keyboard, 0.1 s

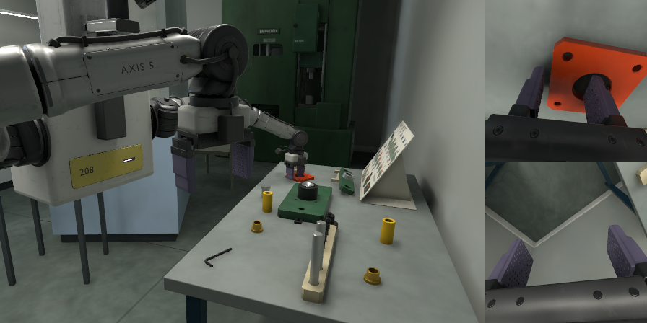R -39 150 484, 0 100 0, 75 0 66, 94. L 243 448 1455, -1 100 0, 82 0 57, 51. Base. Camera 1288, 0 26 97, 100 -1 0

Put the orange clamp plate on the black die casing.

L> d1
